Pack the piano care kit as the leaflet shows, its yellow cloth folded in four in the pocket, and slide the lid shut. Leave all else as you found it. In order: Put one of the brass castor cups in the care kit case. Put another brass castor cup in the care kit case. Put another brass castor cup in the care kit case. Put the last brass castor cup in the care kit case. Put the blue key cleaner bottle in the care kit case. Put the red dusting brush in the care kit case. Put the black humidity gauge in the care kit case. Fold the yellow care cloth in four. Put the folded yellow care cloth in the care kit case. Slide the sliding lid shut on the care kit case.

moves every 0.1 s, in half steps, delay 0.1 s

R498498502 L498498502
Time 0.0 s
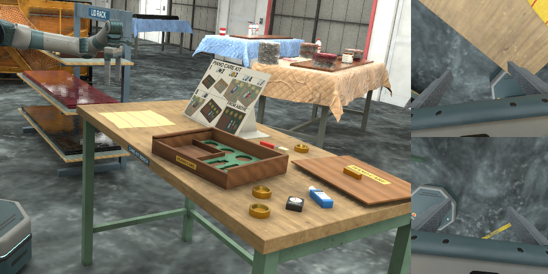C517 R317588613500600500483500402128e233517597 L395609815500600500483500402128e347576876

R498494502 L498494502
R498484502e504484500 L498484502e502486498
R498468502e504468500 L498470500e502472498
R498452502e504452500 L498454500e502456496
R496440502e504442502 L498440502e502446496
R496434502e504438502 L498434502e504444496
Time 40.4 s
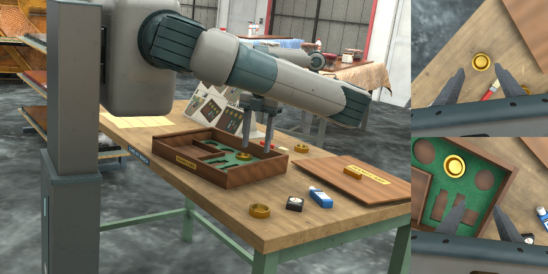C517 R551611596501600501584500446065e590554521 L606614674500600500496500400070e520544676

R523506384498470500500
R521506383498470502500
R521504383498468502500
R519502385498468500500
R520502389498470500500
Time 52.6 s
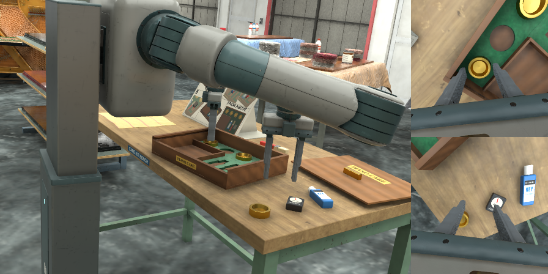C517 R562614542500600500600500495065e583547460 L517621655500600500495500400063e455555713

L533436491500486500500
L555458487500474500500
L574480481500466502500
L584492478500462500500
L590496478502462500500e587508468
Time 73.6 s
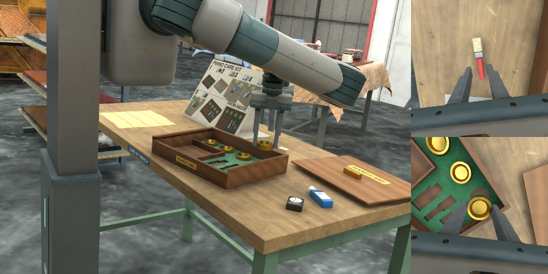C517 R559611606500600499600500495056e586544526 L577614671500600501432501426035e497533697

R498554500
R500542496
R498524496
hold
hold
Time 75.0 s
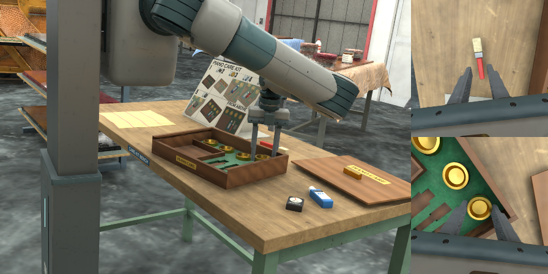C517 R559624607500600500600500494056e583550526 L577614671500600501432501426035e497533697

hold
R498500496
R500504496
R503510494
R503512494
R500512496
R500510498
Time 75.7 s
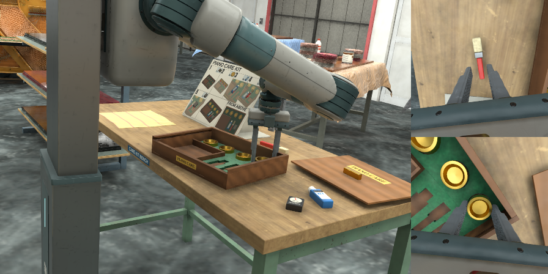C517 R560626606500600500600500494056e583551525 L577614671500600501432501426035e497533697

R500510500
R500508500
hold
R498500498
hold
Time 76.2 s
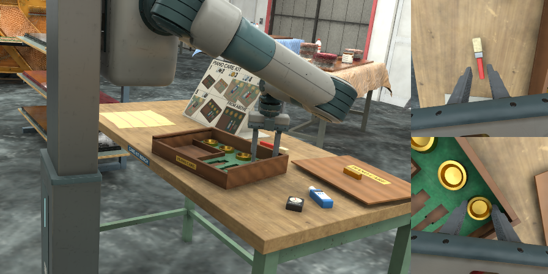C517 R560629607501600500600499494056e582552525 L577614671500600501432501426035e497533697

hold
R498500498500500500507
hold
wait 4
R498484498
R498468498
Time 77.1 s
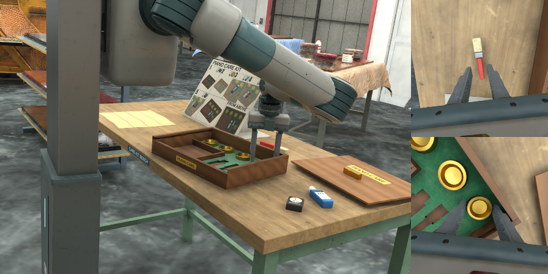C517 R560629607500600500600500494062e582552525 L577614671500600501432501426035e497533697

R498444500
R496430498
R499420494
R508420483500498500500
R526438460500494500500e523456464
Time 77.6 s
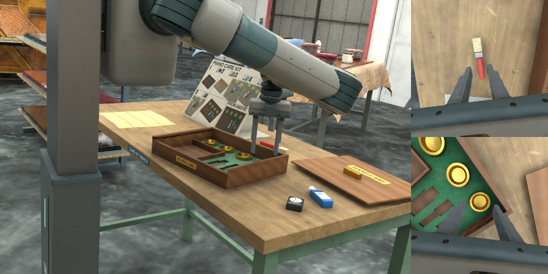C517 R560616606501600500600499494063e584547525 L577614671500600501432501426035e497533697

R544462436500490500500
R554484419500488502500
R557496411500488502500
R557500407498488500500
R557500407498486500500
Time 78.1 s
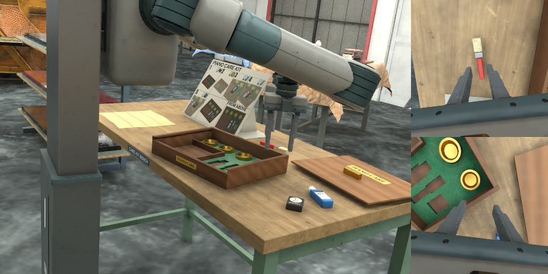C517 R570610592500600500600500502063e589540511 L577614671500600501432501426035e497533696

R557500407500486500500
R557498407500486500500
R557498405500488500500
R557498405500488500500
R559498405500488500500e490472411
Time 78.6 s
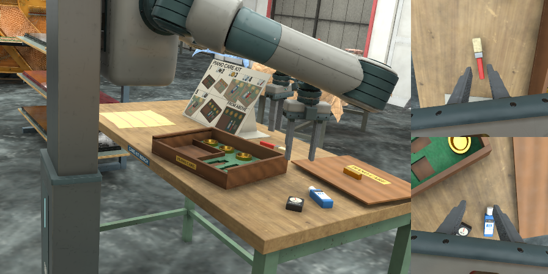C517 R582610572500600500599500512063e589537489 L577614671500600501432501426035e497533697

R557500407498488500500
R552504415498488500500
R545514424498488500500
R531530447
R517546469
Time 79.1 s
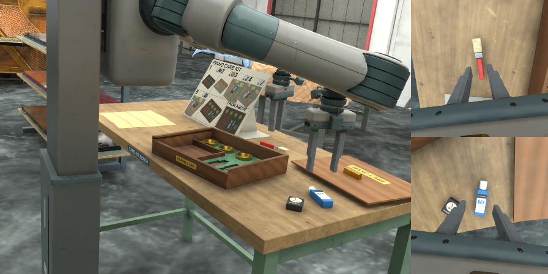C517 R594611554500600500598500521063e587532471 L577614671500600501432501426035e497533696

R503552488
R498546496
R496530500
hold
hold
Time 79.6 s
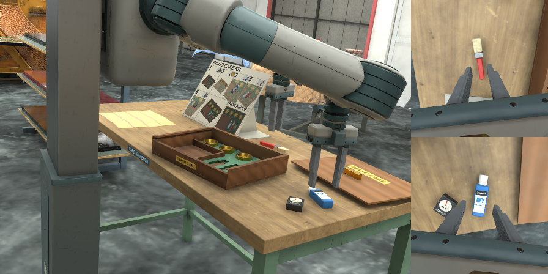C517 R596621551500600499598500522063e585536468 L577614671500600501432501426035e497533696

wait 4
R496498502
hold
hold
hold
R500510502502500500497
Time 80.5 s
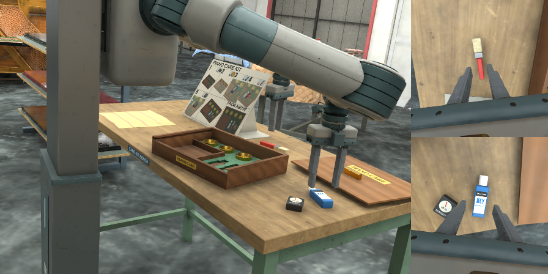C517 R595621551500600499598500522063e585536469 L577614671500600501432501426035e497533696

R500524504
R500538502500500500497
R498542500
R498538500500500498497
R498530502
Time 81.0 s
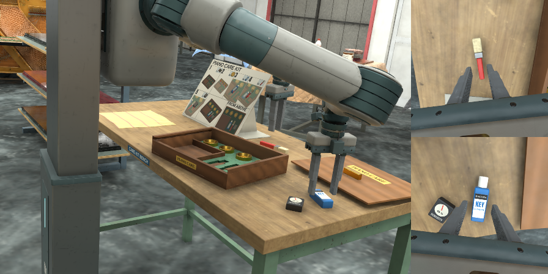C517 R596627552500600500598500522053e584539470 L577614671500600501432501426035e497533696

R498518502500500500497
hold
R498500500500500500497
hold
hold
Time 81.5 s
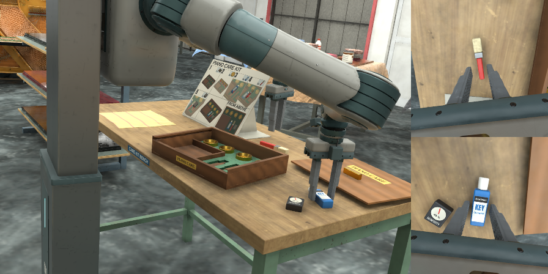C517 R595631552500600500598500522047e583541471 L577614671500600501432501426035e497533696

R498498498500500500497
hold
R498498500500500500497
hold
R498498500500500498497
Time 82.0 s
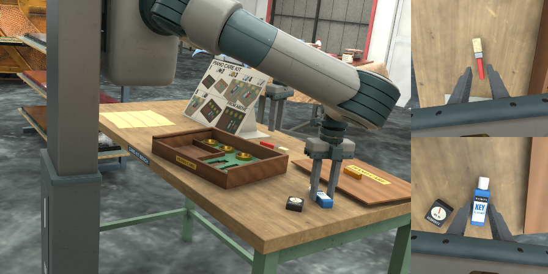C517 R595631552500600500598500522041e583541470 L577614671500600501432501426035e497533696

hold
R498498500500500500497
hold
R498498500500500500497
hold
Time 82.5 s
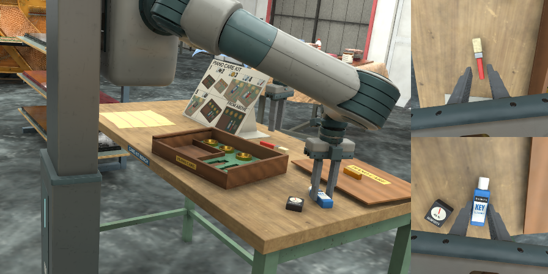C517 R595631552500600500598500522034e583541470 L577614671500600501432501426035e497533696

R498498500500500500497
hold
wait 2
R498484500
R500470500
R500450500e510470499
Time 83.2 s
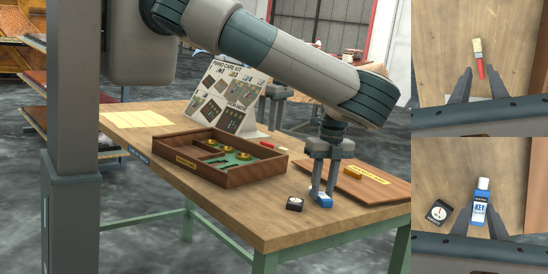C517 R595630552500600500598500522034e583541470 L577614671500600501432501426035e497533696

R500436500e510466497
R498420500e511462495
R496410500e511460495
R484416504500504500500
R471432513500510500500
